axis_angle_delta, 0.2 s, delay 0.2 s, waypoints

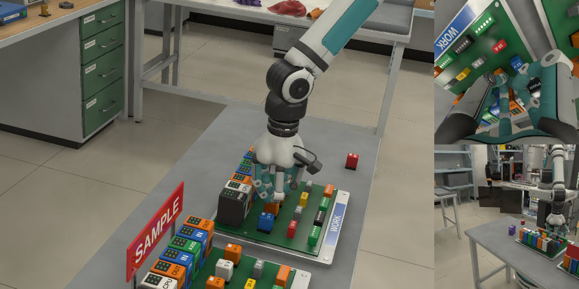R 465 350 72, 0 0 -100, 100 0 0, 1, tips 0 -8 147, 26 -9 109, 5 6 147, -10 4 146, -25 -8 108. Base. Camera 300 1332 685, 25 -85 -46, -94 -32 8

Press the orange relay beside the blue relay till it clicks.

position: 0.0 -1.9 -1.5; rotation: -0.67 0.73 -0.14 0.3; gripper: 0.0; thumb: 0.0 0.0 -0.1; index: 0.0 0.0 0.0; middle: 0.0 0.0 0.0; ring: 0.1 0.0 0.0; little: 0.0 0.1 0.1
base: 0.0 0.0 0.0
